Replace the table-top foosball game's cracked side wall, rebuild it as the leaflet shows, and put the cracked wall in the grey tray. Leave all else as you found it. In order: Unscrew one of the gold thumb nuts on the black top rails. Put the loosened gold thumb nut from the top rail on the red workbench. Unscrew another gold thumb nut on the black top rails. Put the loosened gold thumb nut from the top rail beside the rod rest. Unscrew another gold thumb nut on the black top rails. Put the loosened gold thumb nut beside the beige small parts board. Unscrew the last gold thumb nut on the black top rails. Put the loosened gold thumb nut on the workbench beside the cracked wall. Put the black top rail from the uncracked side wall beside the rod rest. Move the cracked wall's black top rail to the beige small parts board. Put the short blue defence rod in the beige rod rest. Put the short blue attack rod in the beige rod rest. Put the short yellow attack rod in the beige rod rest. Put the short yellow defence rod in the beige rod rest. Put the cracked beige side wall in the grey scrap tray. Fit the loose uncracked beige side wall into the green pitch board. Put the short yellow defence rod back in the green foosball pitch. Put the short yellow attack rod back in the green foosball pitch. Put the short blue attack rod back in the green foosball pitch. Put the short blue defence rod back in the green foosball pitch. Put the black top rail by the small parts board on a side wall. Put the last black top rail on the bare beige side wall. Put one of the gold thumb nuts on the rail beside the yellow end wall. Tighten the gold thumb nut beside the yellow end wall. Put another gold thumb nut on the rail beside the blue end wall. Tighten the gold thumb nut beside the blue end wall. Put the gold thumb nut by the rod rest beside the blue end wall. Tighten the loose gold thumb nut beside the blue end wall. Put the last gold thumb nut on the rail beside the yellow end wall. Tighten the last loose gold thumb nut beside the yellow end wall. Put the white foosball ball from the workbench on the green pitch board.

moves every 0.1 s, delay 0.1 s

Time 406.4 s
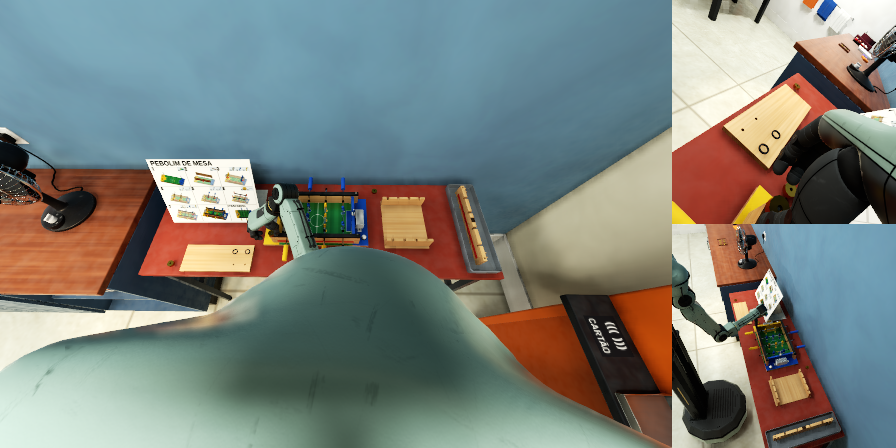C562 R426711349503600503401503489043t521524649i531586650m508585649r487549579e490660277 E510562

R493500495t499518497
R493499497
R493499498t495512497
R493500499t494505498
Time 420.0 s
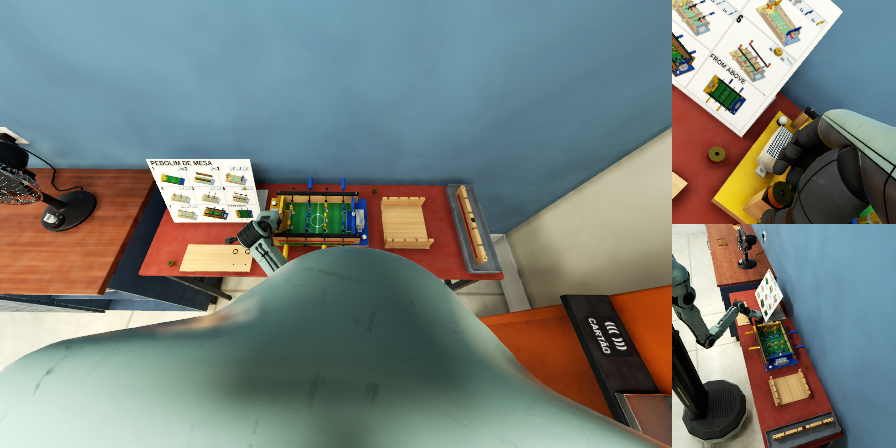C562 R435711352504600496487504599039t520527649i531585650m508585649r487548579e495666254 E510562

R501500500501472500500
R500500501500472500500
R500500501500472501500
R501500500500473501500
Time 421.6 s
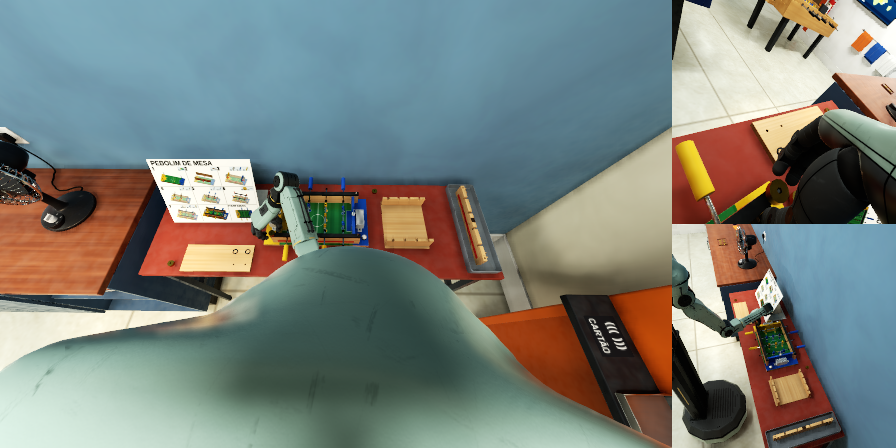C562 R430711351500600505419503442030t520532649i531581650m509581650r487548579e485653292 E510562

Rt500504500i500495500m500494500
R501499498500514499500t500504500i499500500m500495500
R501499499500534500500t500502499i499498499m500499499
R501500499500542500500t501508498i499495499m499497499r500500498
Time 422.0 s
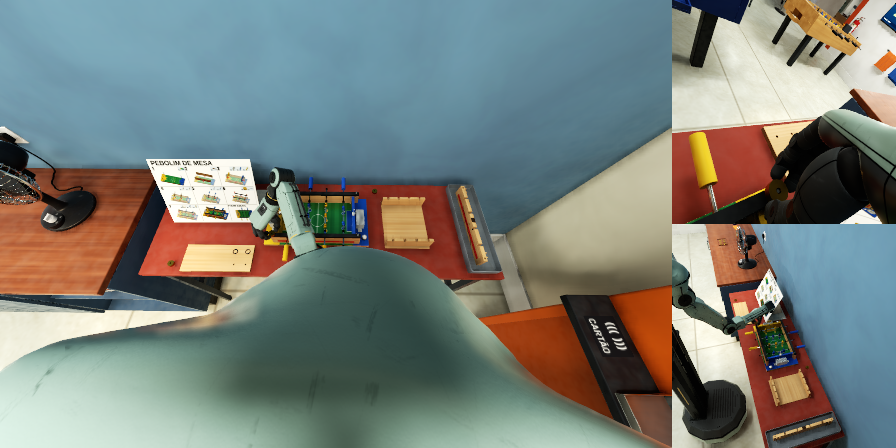C562 R430711351501600504411503454020t519537649i531577650m509574650r487548579e487655289 E510562

R501501499500543500500t502513495i499493498m499495497r500500496
R500501498500543500500t503515495i499493498m499494497
R499501498500541500500t505515496i499492498m500495498r500500496
R499500500501538500500r500500497
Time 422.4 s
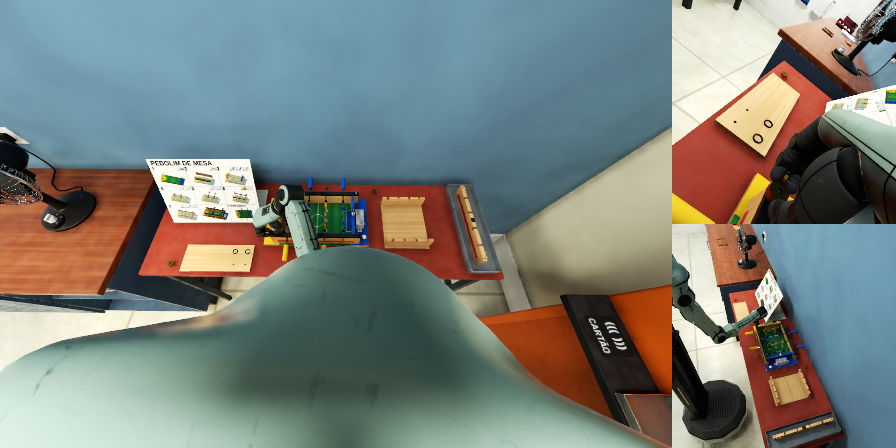C562 R432711353504600502401504516016t516538648i531575649m508573649r487548575e493662271 E510562

R499500500501536500500r500500497
R499501500501534500500t507514496r500501497
R499501501501532500500
R499501500501530500500t509514496m500495498r500501497
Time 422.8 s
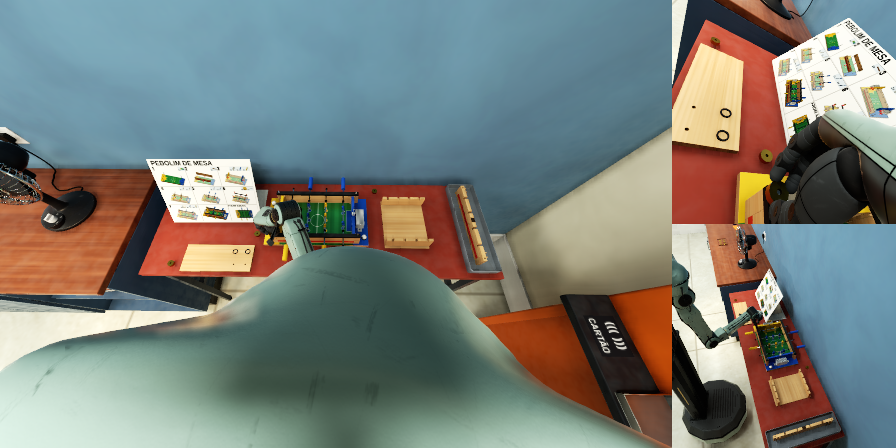C562 R433711353505600500422504563016t515539648i531574650m508572649r487549571e496665259 E510562

R498501498501529500500
R497501498501529500500i498493498m500497499r500501497
R497501499501529500500t511514497
R497501499500528500500
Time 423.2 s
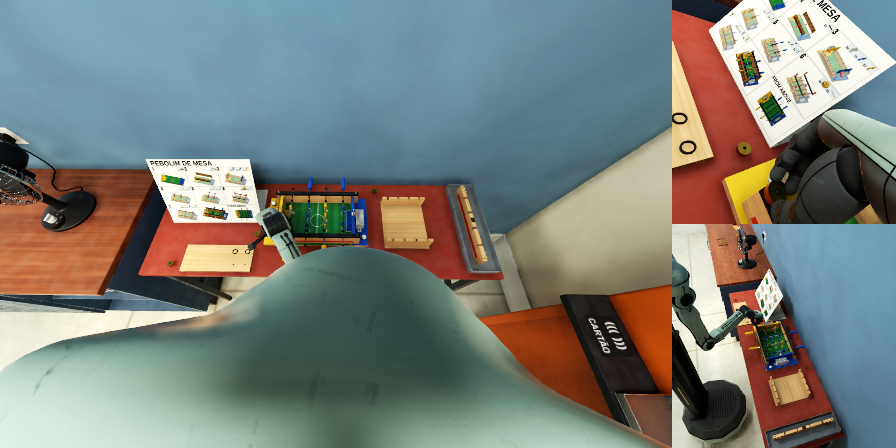C562 R434711353504600499451503587014t513540647i531574650m508571648r487550569e497666254 E510562

R497501499500528500500t514514497r500502499
R497501499500529500500
R497501500500529500500
R496501500500531499500i498492497
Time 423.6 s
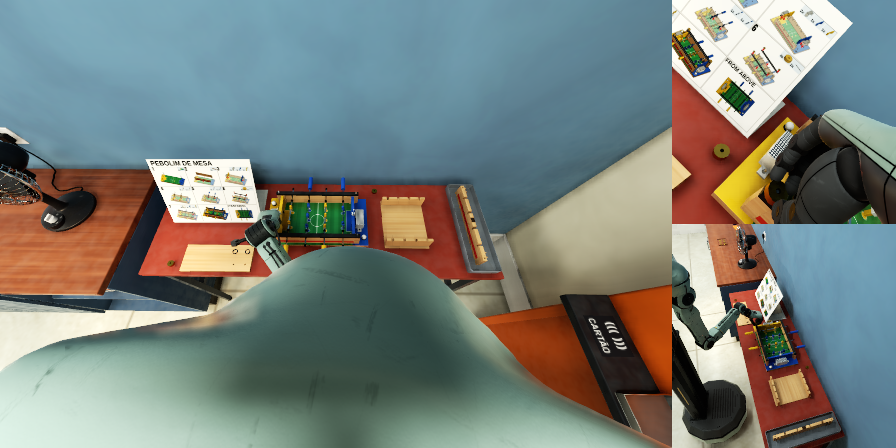C562 R436711352503600497491504600014t513540647i531575650m508571648r487552567e495666254 E510562

R496501500500533499500
R494501501501534500500
R494501501500537500500
R495500502500540499500t512514496i498491498m500499500
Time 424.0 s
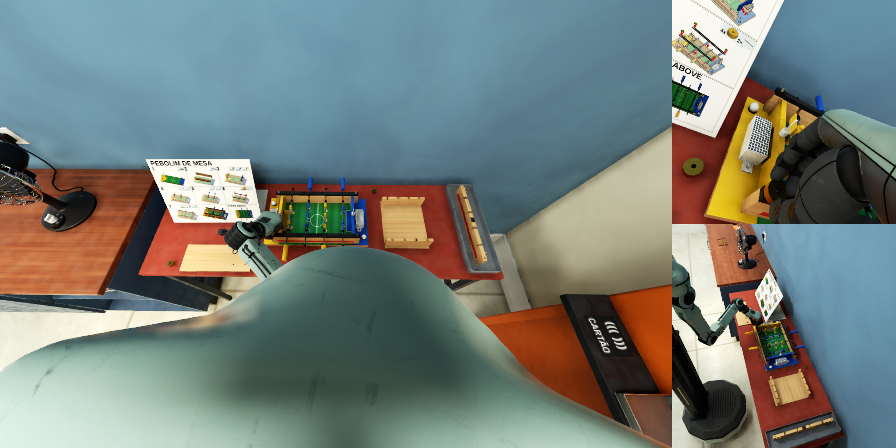C562 R437711350501600495547504588015t516539648i531575649m508571648r487552567e486664261 E510562

R496499502500537499500
R497499502500523499500
hold
Ri498493498m500494498
